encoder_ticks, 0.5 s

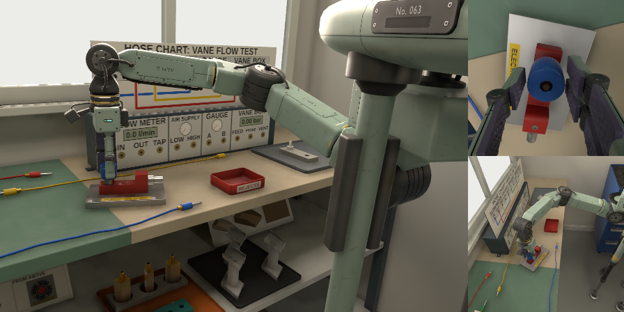R joints -21 109 -90 71 -72 96 -8, 549 512 82, 0 0 -100, 98 18 0, 43. Torso joints 563. Base. Camera -348 444 392, 92 -24 -30, -24 -97 5
1809,3288,1022,2851,1229,3144,1960,43,563,0,0,2048

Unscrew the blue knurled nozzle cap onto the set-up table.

1808,3327,966,2852,1284,3105,2636,43,564,0,0,2048
